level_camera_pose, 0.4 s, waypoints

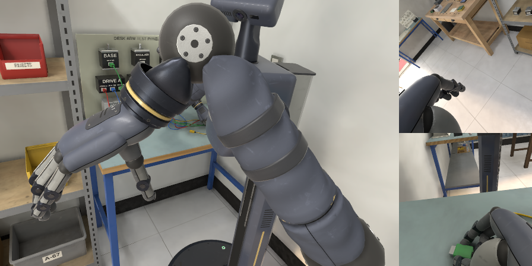R 155 653 1399, 66 74 13, 19 0 -98, 5, tips 16 32 124, 16 61 125, 6 44 69, -10 40 60, -21 40 54. L -105 235 260, 0 100 0, 99 0 17, 96, tips 15 12 123, 21 -106 124, 4 -106 125, -13 -107 122, -28 -104 102. Base. Camera 666, 4 46 89, 100 -9 0
R539663600566574513519500402005t500500500i500500500m500500500r500500500l500500500 L474559315500600500599500517096t500500500i500500500m500500500r500500500l500500500 B500500500

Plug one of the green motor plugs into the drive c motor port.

R543661585566574513519500402000t503531486i507468484m500500496r499501496l500501497
